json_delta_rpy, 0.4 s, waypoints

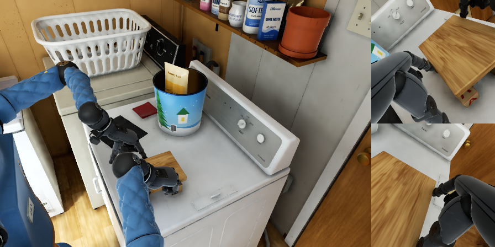R 519 -141 90, 2 9 -100, 99 -13 1, 65, tips 18 -9 122, 29 101 125, 6 44 75, -13 40 67. L 466 41 90, -7 -6 -100, -98 19 6, 72, tips 17 13 122, 29 -106 123, 6 -44 75, -13 -40 67. Camera 312 -605 782, 40 66 -64, 87 -49 3

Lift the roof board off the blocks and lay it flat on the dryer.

{"right": {"position": {"x": 49.0, "y": 12.5, "z": 5.6}, "rotation": {"roll": 0.6, "pitch": -0.1, "yaw": 1.4}, "grip": 0.52, "thumb": {"thumb_x": 12.0, "thumb_y": 2.9, "thumb_z": 1.0}, "index": {"index_x": 0.0, "index_y": 0.8, "index_z": -0.9}, "middle": {"middle_x": 0.0, "middle_y": 0.0, "middle_z": -0.1}, "ring": {"ring_x": 0.2, "ring_y": 0.0, "ring_z": -0.1}}, "left": {"position": {"x": 45.0, "y": -14.3, "z": 8.8}, "rotation": {"roll": -1.4, "pitch": -0.8, "yaw": -4.0}, "grip": 0.80, "thumb": {"thumb_x": 0.0, "thumb_y": -0.3, "thumb_z": 0.1}, "index": {"index_x": 1.9, "index_y": -14.1, "index_z": -7.7}, "middle": {"middle_x": 0.0, "middle_y": 0.0, "middle_z": -0.1}, "ring": {"ring_x": 0.2, "ring_y": 0.0, "ring_z": -0.1}}}
